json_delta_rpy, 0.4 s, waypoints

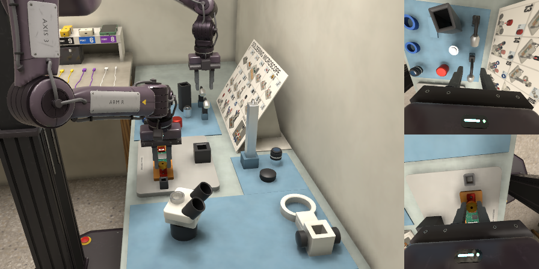R 262 -64 55, 0 0 -100, -100 -1 0, 24. L 433 307 138, 0 0 -100, 100 1 0, 40. Base. Camera 269 -968 655, 10 86 -49, 99 -12 -1

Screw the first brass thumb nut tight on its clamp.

{"right": {"position": {"x": 0.1, "y": 0.1, "z": -3.2}, "rotation": {"roll": -0.3, "pitch": -0.3, "yaw": 0.0}, "grip": 0.11}, "left": {"position": {"x": 0.1, "y": -0.2, "z": -0.1}}, "base": {"forward": -0.1, "left": 0.1, "turn_left": 0.0}}
